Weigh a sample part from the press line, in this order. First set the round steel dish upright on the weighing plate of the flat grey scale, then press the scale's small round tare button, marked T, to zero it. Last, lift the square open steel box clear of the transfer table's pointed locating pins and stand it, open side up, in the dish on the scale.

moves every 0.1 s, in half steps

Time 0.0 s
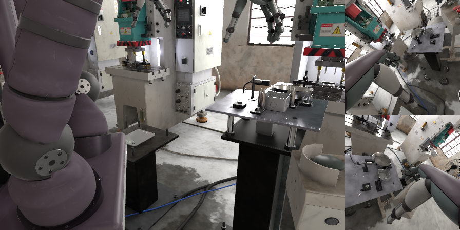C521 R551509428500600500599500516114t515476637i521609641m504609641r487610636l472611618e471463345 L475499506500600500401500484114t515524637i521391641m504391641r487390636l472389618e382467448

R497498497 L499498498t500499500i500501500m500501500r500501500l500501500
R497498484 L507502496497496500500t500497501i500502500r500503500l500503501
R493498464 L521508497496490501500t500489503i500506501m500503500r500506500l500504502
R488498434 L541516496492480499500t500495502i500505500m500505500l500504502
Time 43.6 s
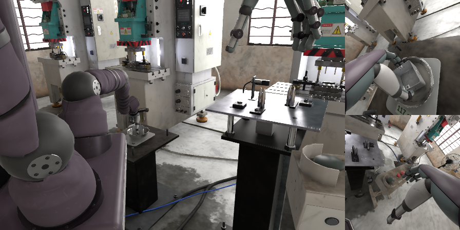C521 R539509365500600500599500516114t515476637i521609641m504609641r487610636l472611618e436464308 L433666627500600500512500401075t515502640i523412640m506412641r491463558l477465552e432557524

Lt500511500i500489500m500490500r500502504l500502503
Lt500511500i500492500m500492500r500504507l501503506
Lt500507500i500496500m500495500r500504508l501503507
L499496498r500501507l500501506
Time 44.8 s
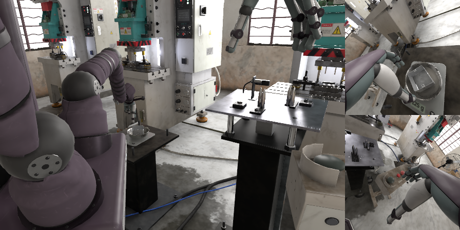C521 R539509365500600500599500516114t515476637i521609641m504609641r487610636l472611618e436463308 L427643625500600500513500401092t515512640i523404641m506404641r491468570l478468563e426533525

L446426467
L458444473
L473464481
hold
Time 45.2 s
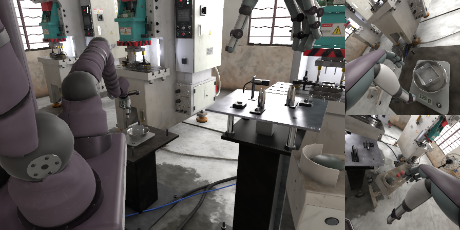C521 R539509365500600500599500516114t515476637i521609641m504609641r487610636l472611618e436463308 L421635621500600500512500401092t515512640i523404641m506404641r491468570l478468563e417522522

hold
hold
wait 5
L497498497
hold
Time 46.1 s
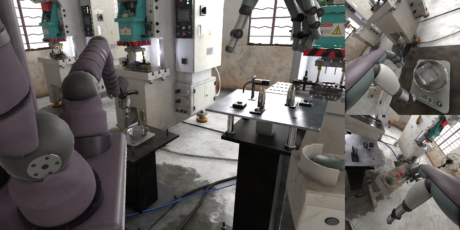C521 R539509365500600500599500516114t515476637i521609641m504609641r487610636l472611618e436464308 L420635621500600500512500401092t515512640i523404641m506404641r491468570l478468563e417521522

hold
L499498498
hold
hold
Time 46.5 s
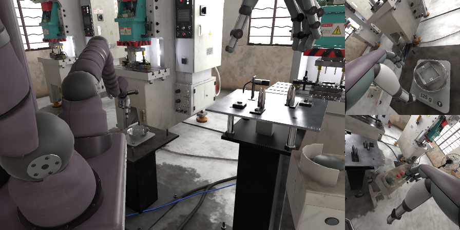C521 R539509365500600500599500516114t515476637i521609641m504609641r487610636l472611618e436464308 L420635621500600500512500401092t515512640i523404641m506404641r491468570l478468563e416521522

hold
hold
hold
hold
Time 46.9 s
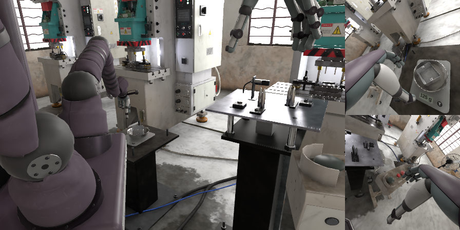C521 R539509365500600500599500516114t515476637i521609641m504609641r487610636l472611618e436464308 L420635621500600500512500401092t515512640i523404641m506404641r491468570l478468563e416521522

done
